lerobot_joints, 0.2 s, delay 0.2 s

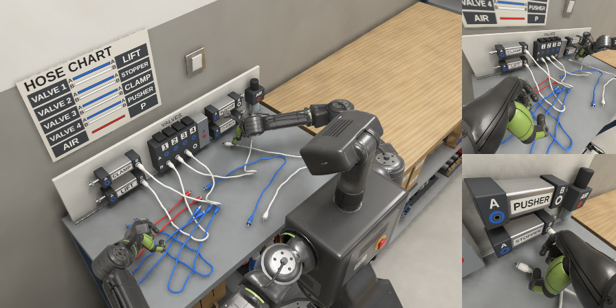R joints 82 34 -90 88 39 -79 124, 640 -185 40, 36 25 -90, 57 -82 0, 15, tips 17 26 106, 18 67 108, 7 44 74, -10 40 66, -21 39 60. L joints 108 100 -97 110 131 -64 4, 361 341 182, -17 -65 -74, -97 26 -1, 14, tips 17 -26 107, 17 -68 108, 7 -44 74, -10 -41 66, -21 -39 60. Torso joints 378. Base. Camera -284 616 1147, 55 -46 -70, -67 -74 -4
{"right_j1.pos": 81.6, "right_j2.pos": 34.0, "right_j3.pos": -89.7, "right_j4.pos": 87.8, "right_j5.pos": 39.1, "right_j6.pos": -79.3, "right_j7.pos": 124.3, "right_grip.pos": 15, "right_thumb_x.pos": 16.9, "right_thumb_y.pos": 26.1, "right_thumb_z.pos": 106.4, "right_index_x.pos": 17.6, "right_index_y.pos": 67.4, "right_index_z.pos": 107.5, "right_middle_x.pos": 6.6, "right_middle_y.pos": 43.9, "right_middle_z.pos": 74.0, "right_ring_x.pos": -10.0, "right_ring_y.pos": 40.3, "right_ring_z.pos": 66.0, "right_little_x.pos": -21.2, "right_little_y.pos": 39.0, "right_little_z.pos": 59.7, "left_j1.pos": 108.0, "left_j2.pos": 99.8, "left_j3.pos": -97.5, "left_j4.pos": 109.8, "left_j5.pos": 131.1, "left_j6.pos": -63.8, "left_j7.pos": 3.8, "left_grip.pos": 15, "left_thumb_x.pos": 17.0, "left_thumb_y.pos": -26.2, "left_thumb_z.pos": 106.5, "left_index_x.pos": 17.1, "left_index_y.pos": -67.8, "left_index_z.pos": 107.8, "left_middle_x.pos": 6.7, "left_middle_y.pos": -43.7, "left_middle_z.pos": 74.3, "left_ring_x.pos": -9.8, "left_ring_y.pos": -40.7, "left_ring_z.pos": 65.7, "left_little_x.pos": -21.5, "left_little_y.pos": -38.9, "left_little_z.pos": 59.5, "t1.pos": 377.7, "forward.pos": 0.0, "left.pos": 0.0, "turn_left.pos": 0.0}

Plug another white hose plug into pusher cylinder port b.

{"right_j1.pos": 78.2, "right_j2.pos": 24.1, "right_j3.pos": -89.5, "right_j4.pos": 76.3, "right_j5.pos": 36.0, "right_j6.pos": -84.3, "right_j7.pos": 133.4, "right_grip.pos": 15, "right_thumb_x.pos": 16.8, "right_thumb_y.pos": 25.9, "right_thumb_z.pos": 106.4, "right_index_x.pos": 17.8, "right_index_y.pos": 67.4, "right_index_z.pos": 107.7, "right_middle_x.pos": 5.8, "right_middle_y.pos": 44.3, "right_middle_z.pos": 74.1, "right_ring_x.pos": -10.0, "right_ring_y.pos": 40.3, "right_ring_z.pos": 66.1, "right_little_x.pos": -21.0, "right_little_y.pos": 39.0, "right_little_z.pos": 59.7, "left_j1.pos": 108.0, "left_j2.pos": 99.8, "left_j3.pos": -97.4, "left_j4.pos": 109.9, "left_j5.pos": 131.0, "left_j6.pos": -63.8, "left_j7.pos": 3.9, "left_grip.pos": 15, "left_thumb_x.pos": 17.0, "left_thumb_y.pos": -26.2, "left_thumb_z.pos": 106.6, "left_index_x.pos": 16.8, "left_index_y.pos": -67.6, "left_index_z.pos": 107.8, "left_middle_x.pos": 6.7, "left_middle_y.pos": -43.7, "left_middle_z.pos": 73.8, "left_ring_x.pos": -9.8, "left_ring_y.pos": -40.8, "left_ring_z.pos": 65.7, "left_little_x.pos": -21.3, "left_little_y.pos": -38.9, "left_little_z.pos": 59.6, "t1.pos": 377.6, "forward.pos": -0.2, "left.pos": 0.0, "turn_left.pos": 0.0}
